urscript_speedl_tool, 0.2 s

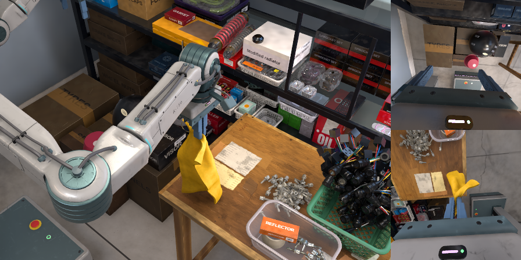R 4 708 714, 1 100 0, -63 1 -77, 5. L -476 771 1454, 0 100 0, 77 0 -64, 110. Camera 977, -1 70 71, 100 1 0

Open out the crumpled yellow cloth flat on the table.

speedl(in_tool([-0.005, 0.011, -0.067, 0.00, 0.00, 0.00]), a=5) # right
rq_move(255) # right
speedl(in_tool([0.000, 0.000, 0.000, 0.00, 0.00, 0.00]), a=5) # left
rq_move(0) # left
